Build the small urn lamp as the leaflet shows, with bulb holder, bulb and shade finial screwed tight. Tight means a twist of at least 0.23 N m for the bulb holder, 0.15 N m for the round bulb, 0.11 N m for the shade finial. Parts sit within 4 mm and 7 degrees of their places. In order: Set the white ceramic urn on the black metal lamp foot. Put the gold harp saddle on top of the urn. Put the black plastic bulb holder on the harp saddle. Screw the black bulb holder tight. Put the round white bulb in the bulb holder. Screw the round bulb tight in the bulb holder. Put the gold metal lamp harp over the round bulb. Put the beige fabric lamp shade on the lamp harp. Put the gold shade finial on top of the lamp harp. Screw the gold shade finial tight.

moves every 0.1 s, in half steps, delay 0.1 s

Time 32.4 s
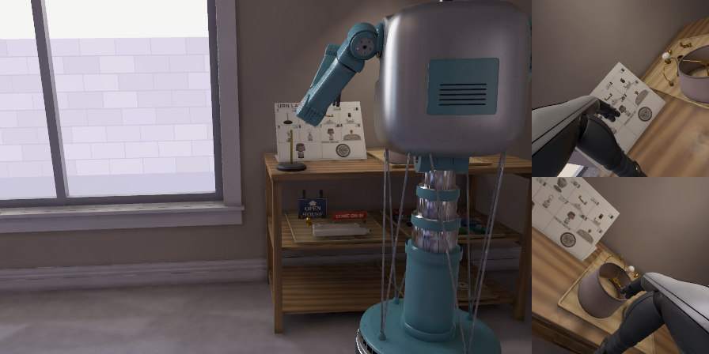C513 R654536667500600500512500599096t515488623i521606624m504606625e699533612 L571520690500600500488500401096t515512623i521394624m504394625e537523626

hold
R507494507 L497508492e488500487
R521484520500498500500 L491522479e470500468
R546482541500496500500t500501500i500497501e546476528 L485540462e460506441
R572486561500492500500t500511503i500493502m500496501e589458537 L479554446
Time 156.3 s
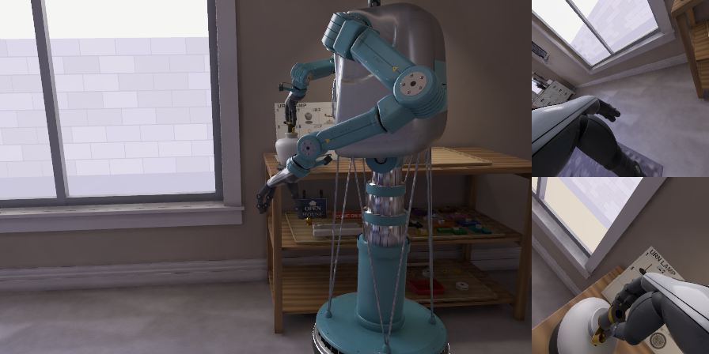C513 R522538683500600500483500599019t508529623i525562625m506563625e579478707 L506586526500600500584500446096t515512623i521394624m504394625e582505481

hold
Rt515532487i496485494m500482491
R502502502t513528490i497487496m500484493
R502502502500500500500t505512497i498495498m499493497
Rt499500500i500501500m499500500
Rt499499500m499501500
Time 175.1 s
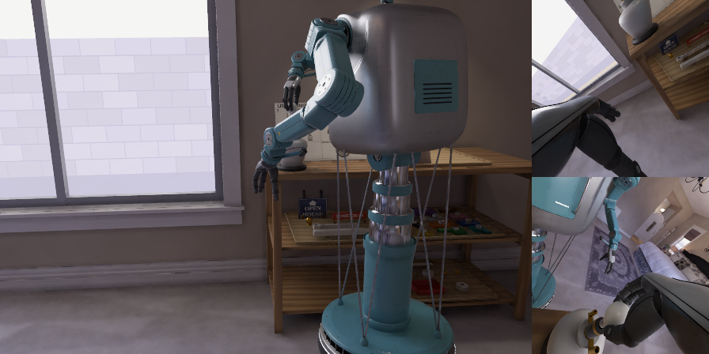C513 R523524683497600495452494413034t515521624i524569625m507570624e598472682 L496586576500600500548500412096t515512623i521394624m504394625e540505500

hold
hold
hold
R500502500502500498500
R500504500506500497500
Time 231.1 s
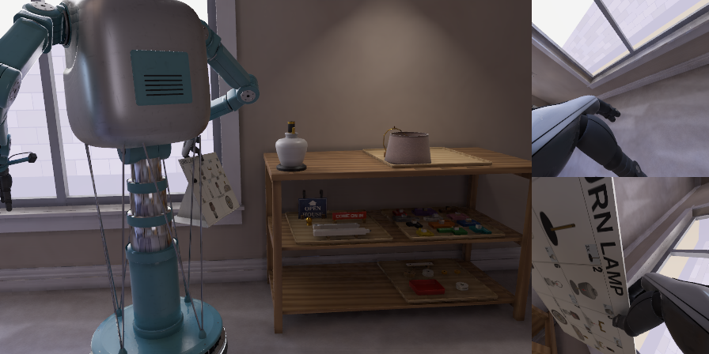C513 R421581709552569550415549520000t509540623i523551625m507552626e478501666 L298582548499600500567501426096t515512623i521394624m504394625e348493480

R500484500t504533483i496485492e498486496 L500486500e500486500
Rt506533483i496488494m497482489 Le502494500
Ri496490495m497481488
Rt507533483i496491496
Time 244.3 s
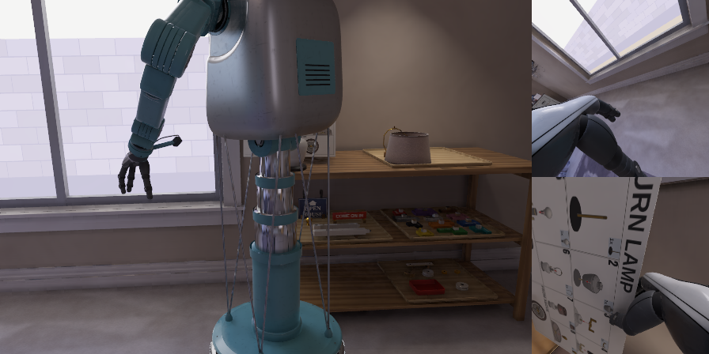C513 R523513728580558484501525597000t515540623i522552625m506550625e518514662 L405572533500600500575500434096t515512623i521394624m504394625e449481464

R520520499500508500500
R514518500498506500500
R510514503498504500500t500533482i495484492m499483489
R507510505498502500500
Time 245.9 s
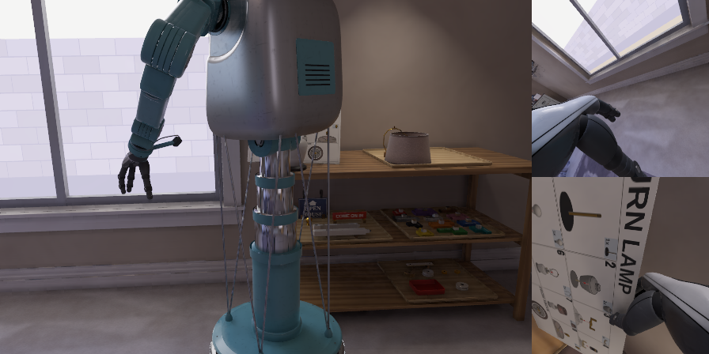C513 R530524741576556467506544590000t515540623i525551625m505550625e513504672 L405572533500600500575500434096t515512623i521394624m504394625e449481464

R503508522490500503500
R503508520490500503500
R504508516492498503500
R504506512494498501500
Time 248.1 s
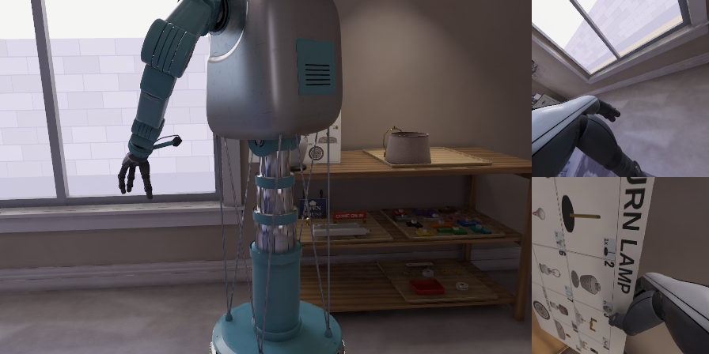C513 R531526747575555462505552585000t515537624i525553625m506551626e513498678 L405572532500600500575500434096t515512623i521394624m504394625e449481464

Rt500499499i500502499m500502499
hold
Rt500495500i500505500m500507500
Rt500493501i500509501m500512500
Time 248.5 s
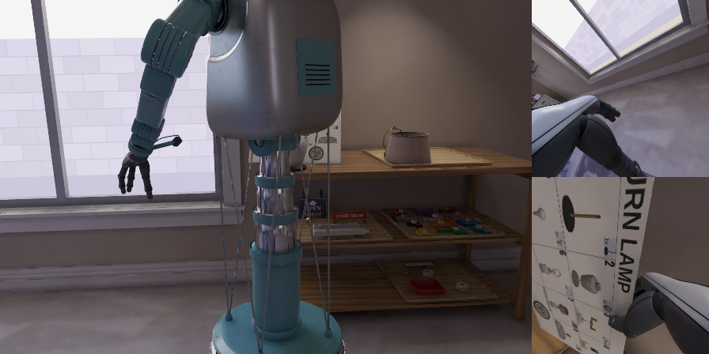C513 R531526747575555462505552585005t515536623i525556625m506555625e513498678 L405572532500600500575500434096t515512623i521394624m504394625e449481464

Rt500495501i500510500m500511500
Ri499505500m500505500
Ri499501500m501500500
hold
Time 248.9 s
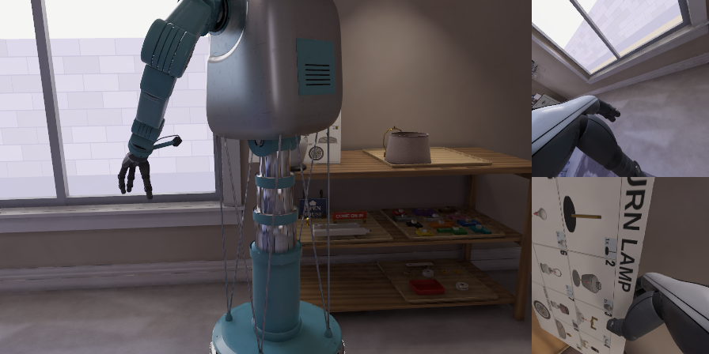C513 R531526747575555462505552585019t515530624i524564625m507564625e513498678 L405572532500600500575500434096t515512623i521394624m504394625e449481464

Rt500494500i499505500m500505500
Rt500493500i500506500m500507500
hold
hold
Ri500501500
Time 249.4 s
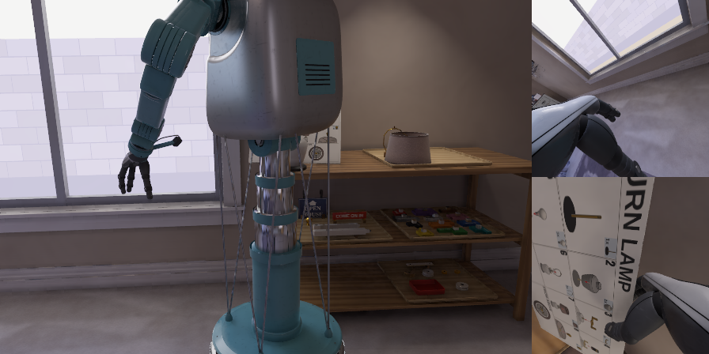C513 R531526747575555462505552585032t515524624i524570625m507571625e513498678 L405572532500600500575500434096t515512623i521394624m504394625e449481464

hold
R500500500500502502500t500495500i500505500m500504500
R498500500501502504500t500494500i500506500m500505500
R498500502501506510500
R497498504502512518500t500496500i500503500m500503500
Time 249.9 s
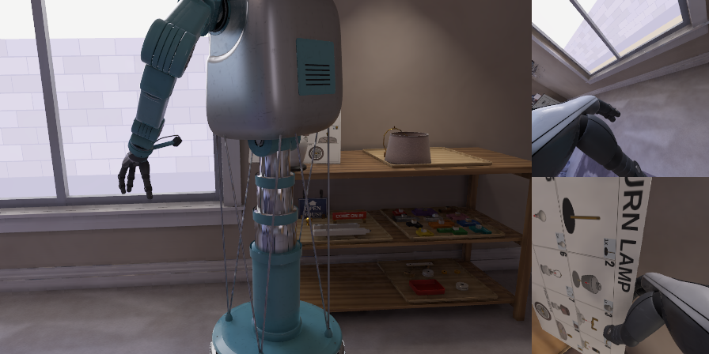C513 R530526747572557461505552585042t515519624i524576625m507575625e512497679 L405572532500600500575500434096t515512623i521394624m504394625e449481464

R495498505503518524500
R495498505503520526500
R495496505504522528500
R495496507504522530500
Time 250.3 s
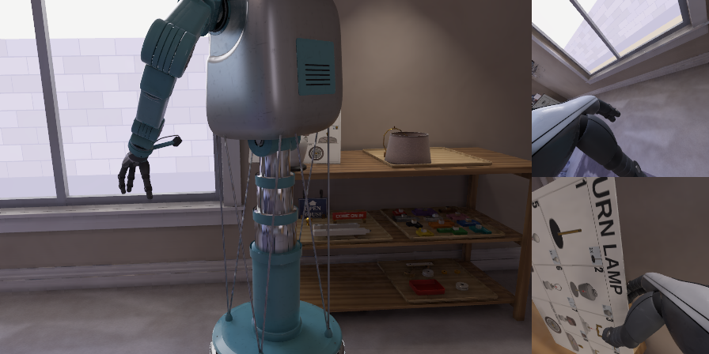C513 R529526748554570453507551586045t515517624i524577625m507577625e512493682 L405572532500600500575500434096t515512623i521394624m504394625e449481464

R491498505506522529500
R486500504506520528500
R478502505504520528500
R471502506504520528500
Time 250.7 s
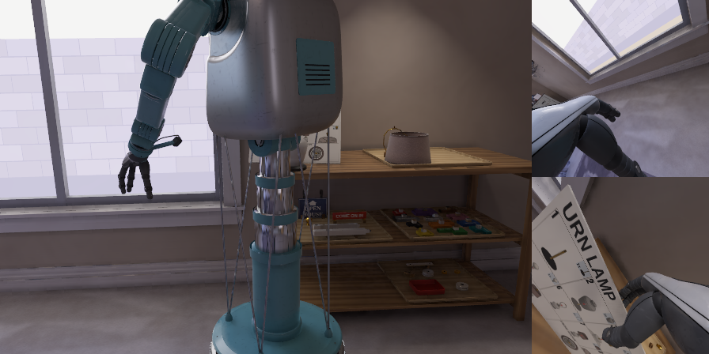C513 R525527749531581449510550586045t515517624i524577625m507577625e512490684 L405572532500600500575500434096t515512623i521394624m504394625e449481464

R462504505504520528500
R456504504503520526500
R458504503503520526500
R460504503505518526500
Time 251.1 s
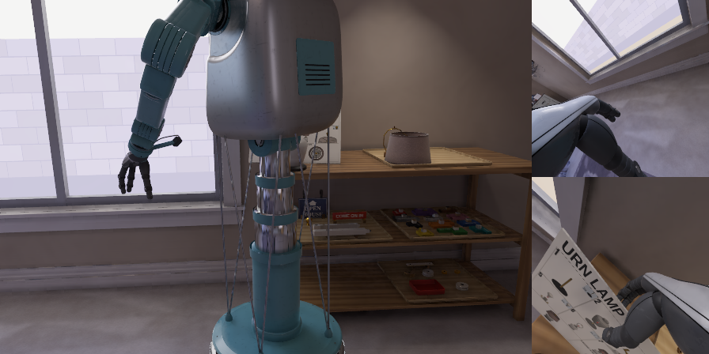C513 R515528750507585449513550585045t515517624i524577625m507577625e509488684 L405572532500600500575500434096t515512623i521394624m504394625e449481464

R468504502505516522500
R476504501502512516500
R486502502501506508500
R494502501501502504500
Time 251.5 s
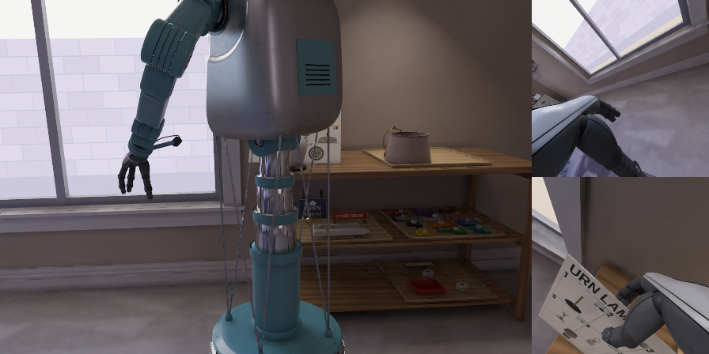C513 R510529750492587450514550585045t515517624i524577625m507577625e507488683 L405572532500600500575500434096t515512623i521394624m504394625e449481464

R500500500
hold
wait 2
R500500502
Rt500504500i500497500m500497500
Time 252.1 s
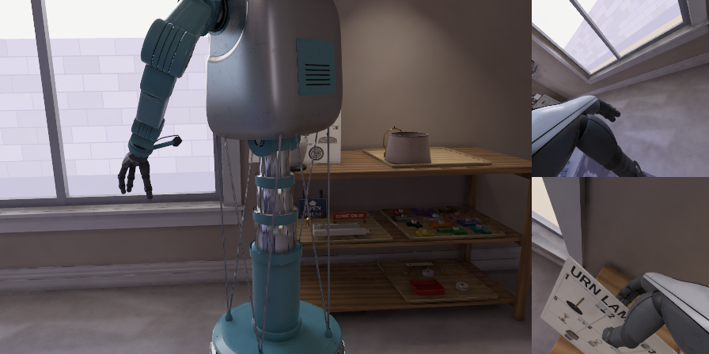C513 R510529750492587451514550585045t515517624i524577625m507577625e507488683 L405572532500600500575500434096t515512623i521394624m504394625e449481464

Rt500506500i500495500m500495500
Rm500495500
Rt500505500i500495500m500495500
Rt500504500i500495500m500495500
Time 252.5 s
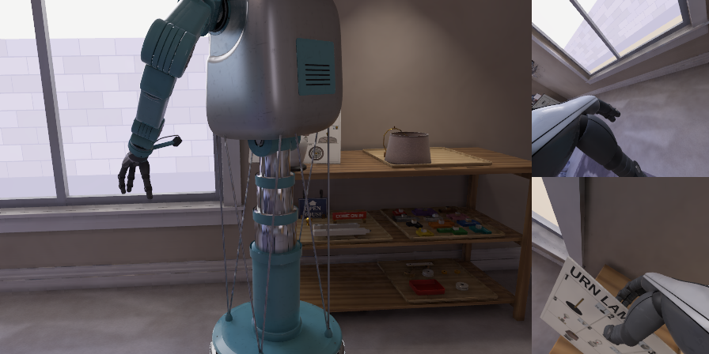C513 R510529751492587451514550585035t515522624i524572625m507572625e508488683 L405572532500600500575500434096t515512623i521394624m504394625e449481464

Rt500504500m500495500
Rt500504500i500495500m500495500
Rt500504500i500496500m500495500
Rt500505500i500495500m500495500
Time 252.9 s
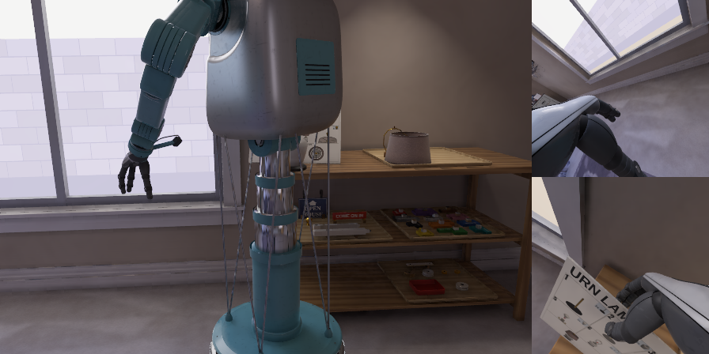C513 R510529751492587451514550585025t515527625i524566625m507566625e508488683 L405572532500600500575500434096t515512623i521394624m504394625e449481464

Rt500505500i500495500m500495500
Rt500505500i500495500m500495500
Rt500505500i500495500m500495500
Rt500505500i500495500m500495500
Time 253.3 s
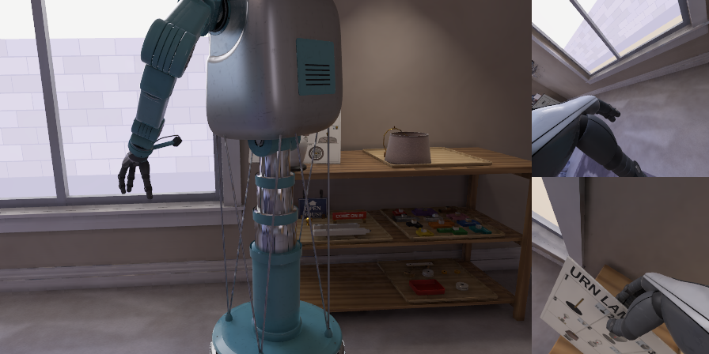C513 R510529751492587451514550585013t516532625i524560625m507560625e508488683 L405572532500600500575500434096t515512623i521394624m504394625e449481464

Rt500505500i500495500m500495500
Rt499505500i500495500m500495500
Rt499500500i500495500m500495500
Rt500504498i499498499m500498499
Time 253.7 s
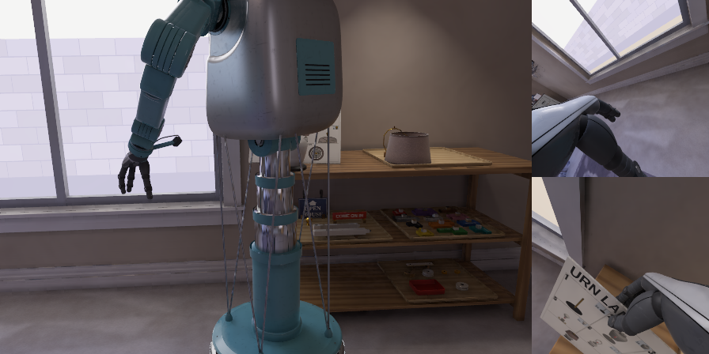C513 R509528750492587451514550585002t515537625i524554626m507553626e508488683 L405572532500600500575500434096t515512623i521394624m504394625e449481464

R504496501t502517494i498494497m499494496
R508490501502498504500t504531486i497488494m498488492
R516482498503498508500t505536480i496483491m498483489
R522476495501500510500t505534481
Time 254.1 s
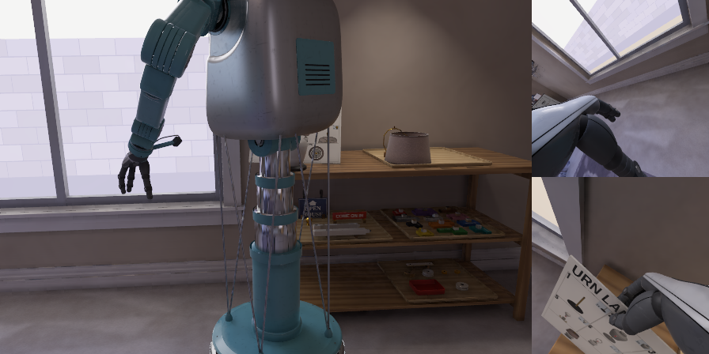C513 R511527751491587451512549586000t515540624i524553625m504552625e508488683 L405572533500600500575500434096t515512623i521394624m504394625e449481464

R528472496501502510500i496482491m501483490
R528470496502500512500i497482491
R528470496500500512500
R528470494499500510500
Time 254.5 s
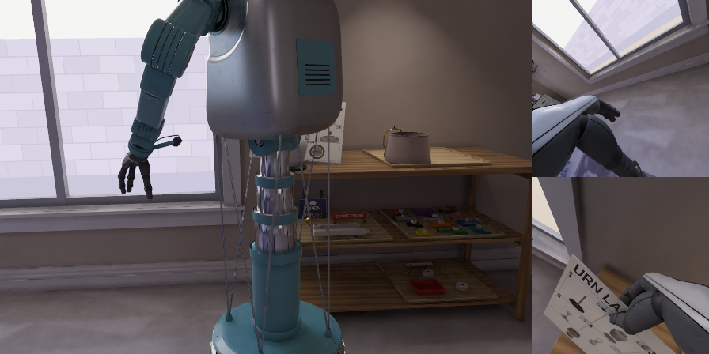C513 R516522750483586453509549587000t516541623i523553625m506552624e510487685 L405572533500600500575500434096t515512623i521394624m504394625e449481464

R528470496501500510500
R530472496502500512500
R530472496502500512500t503534481
R530474496502500512500
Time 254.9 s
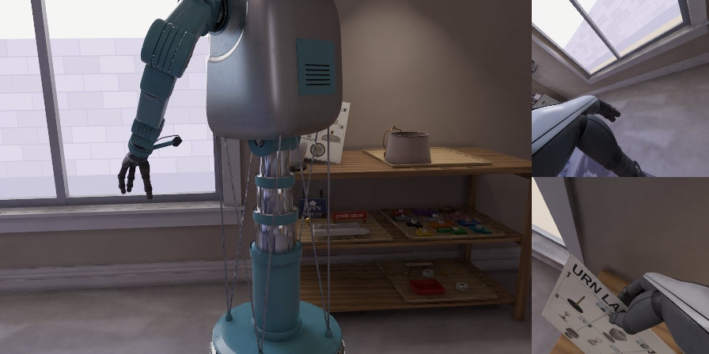C513 R522516749476585453505549587000t516541624i525552624m506552624e513486687 L405572532500600500575500434096t515512623i521394624m504394625e449481464

R529476494501500510500
R531476492501500510500
R531476494502500512500
R532478496500500512500e508478513
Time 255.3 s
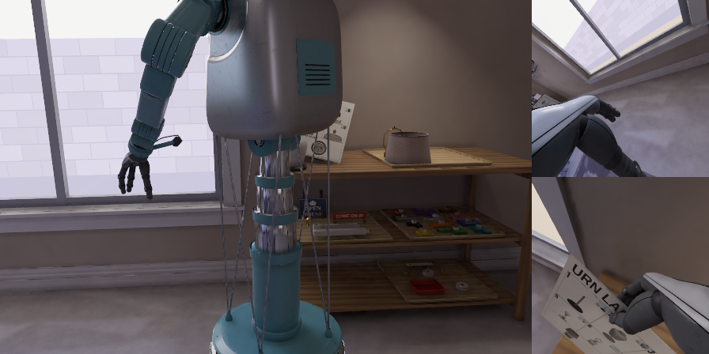C513 R528511748470584455501548588000t516541624i525552624m506552624e517485689 L405572532500600500575500434096t515512623i521394624m504394625e449481464

R532478496500500512500e500468516
R531480494502500512500e498464516
R533480494501500510500e502462514
R535482493501500510500t502534481e508462515
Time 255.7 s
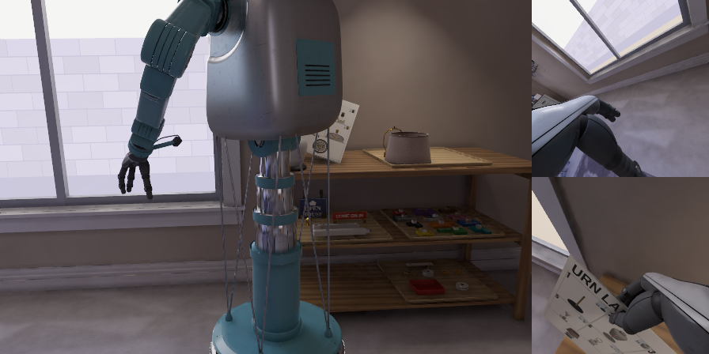C513 R534506747462581456497547588000t516541624i525552624m506552624e517477692 L405572533500600500575500434096t515512623i521394624m504394625e449481464

R536482495501498510500e512464515
R534484496501498510500e516466514
R526486497501500508500e513474510
R518490498501500506500e509482507
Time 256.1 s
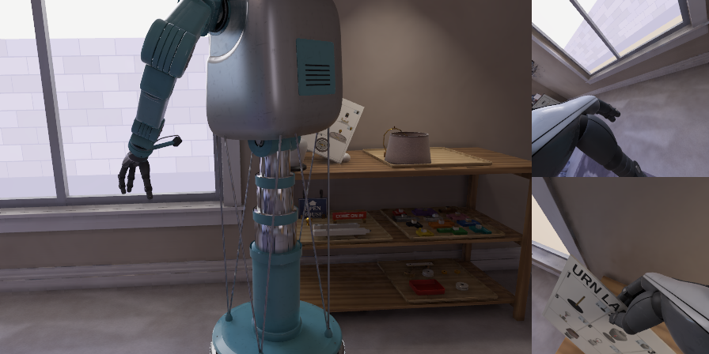C513 R541503746457579456493545589000t516541624i525552624m506552624e520471695 L405572533500600500575500434096t515512623i521394624m504394625e449481464

Re504490503
hold
hold
hold
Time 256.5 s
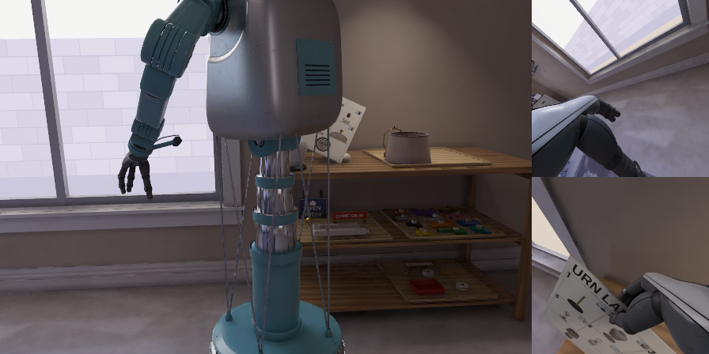C513 R542502745455578457492545589000t516541624i525552624m506552624e521469695 L405572532500600500575500434096t515512623i521394624m504394625e449481464

hold
R498498500
R494498501e492492501
R486500502e486486500
R480500503e482486498
R476498503t501533482i494482491e477488497
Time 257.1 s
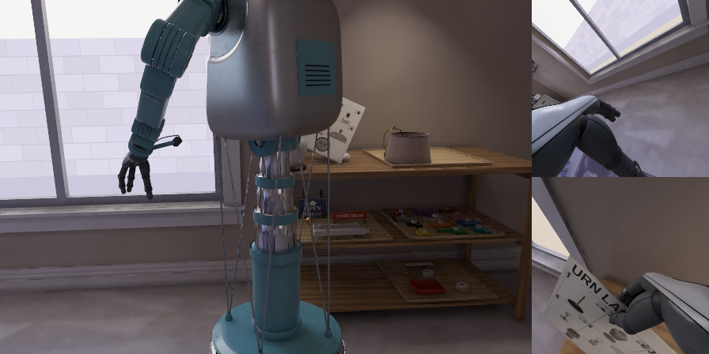C513 R540502746455578456492545589000t516541624i525552624m506552624e518467695 L405572533500600500575500434096t515512623i521394624m504394625e449481464

R474498501e475488497
R472498502e475488495
R472498502e475486495
R472500502e475488495
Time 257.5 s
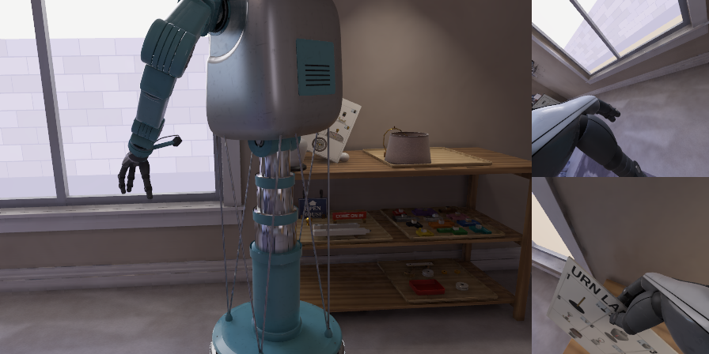C513 R535502746455578457492545589000t515541624i524552625m506552624e513465694 L405572533500600500575500434096t515512623i521394624m504394625e449481464

R470498502e477486495
R472498502e479486495
R474496503e479484495
R476498503e483486496
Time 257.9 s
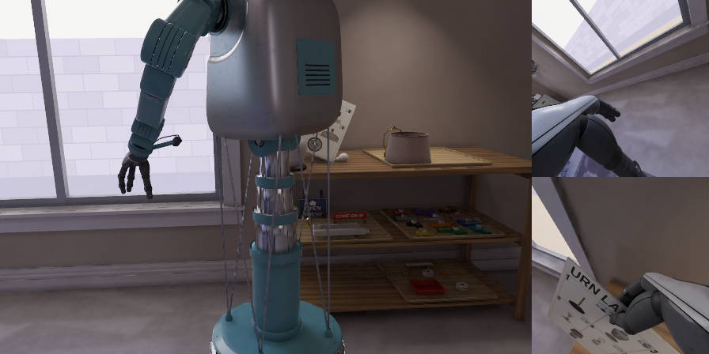C513 R529502747455578457492545589000t515541624i523552625m506552624e508462693 L405572533500600500575500434096t515512623i521394624m504394625e449481464

R478498505e485486496
R484498502e490484497
R490498501e492486497
Re496490499
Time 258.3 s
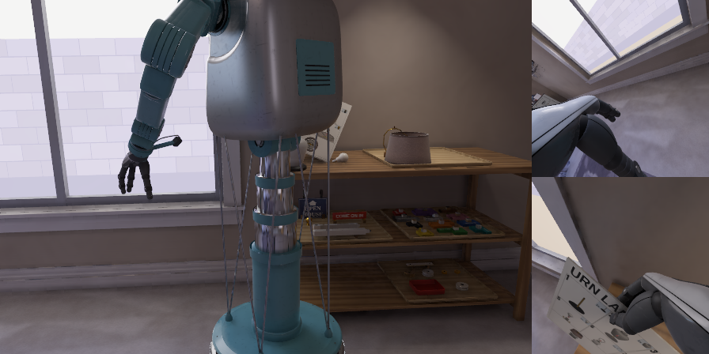C513 R525502747455578456492545589000t515541624i523552625m506552624e505459693 L405572533500600500575500434096t515512623i521394624m504394625e449481464

hold
hold
hold
R500496500
R500492500e498484500
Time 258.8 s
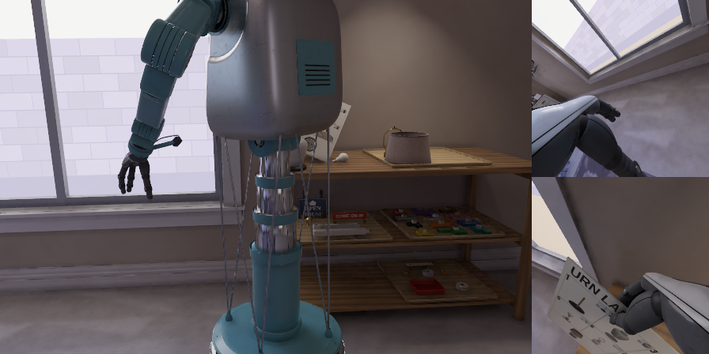C513 R525502747455578457492545589000t515541624i523552625m506552624e505459693 L405572533500600500575500434096t515512623i521394624m504394625e449481464

R500484500e498474502
R500476500e500472502
R500470502e500466500
R501464504e502458502
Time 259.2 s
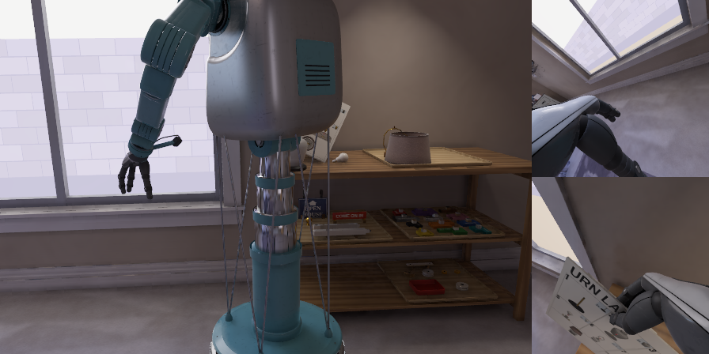C513 R525499748455578457492545589000t515540624i523552624m506552625e505453693 L405572533500600500575500434096t515512623i521394624m504394625e449481464

R501458506e506460501
R501452508
R503456508
R503464508e510472503
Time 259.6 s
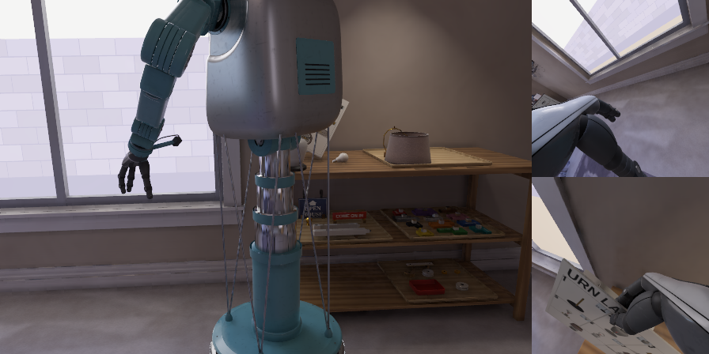C513 R525490749455578457492545589000t514540624i523551624m506552625e507446693 L405572533500600500575500434096t515512623i521394624m504394625e449481464

R501472506e508470501
R501482504e506476499
R502490502e504486499
hold
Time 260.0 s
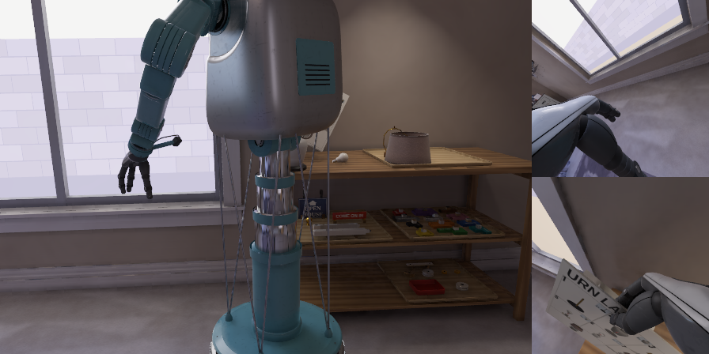C513 R525485750455578457492545589000t514540624i523551624m506552625e508441693 L405572532500600500575500434096t515512623i521394624m504394625e449481464

hold
hold
R500498500
B498497502
